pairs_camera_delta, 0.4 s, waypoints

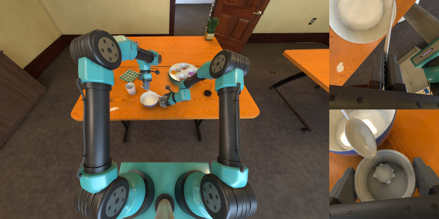R -4 -76 915, -78 12 62, 31 -78 54, 89. L -128 -155 787, -1 88 48, 48 42 -77, 6. Camera 750, 0 -57 -82

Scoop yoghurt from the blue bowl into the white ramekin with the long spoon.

R: position x=+0 y=+0 z=+0 grip=-10 | L: position x=-44 y=+6 z=+5 rotation rx=+13.1 ry=+8.8 rz=+6.6 grip=-6
